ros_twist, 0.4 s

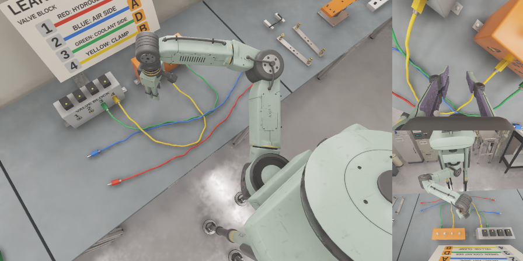R 720 59 90, 0 -1 -100, 55 -84 1, 38. Base. Camera 313 264 902, 22 -26 -94, -63 -78 7

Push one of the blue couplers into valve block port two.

twist: {linear: {x: -0.035, y: 0.245, z: -0.016}, angular: {x: 0.01, y: -0.01, z: 0.63}}
gripper: {position: 0.038}
cmd_vel: {linear: {x: 0.000, y: 0.000}, angular: {z: 0.000}}
